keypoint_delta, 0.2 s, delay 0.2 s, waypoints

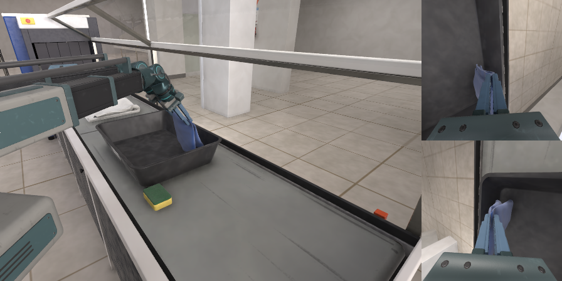R -96 340 919, 44 83 33, -66 55 -50, 8. L -179 339 1032, 45 83 33, 66 -56 50, 4. Camera 529, 0 42 91, 100 1 0

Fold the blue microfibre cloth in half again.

R497510498466529473469516475 L496511497473524481463519473
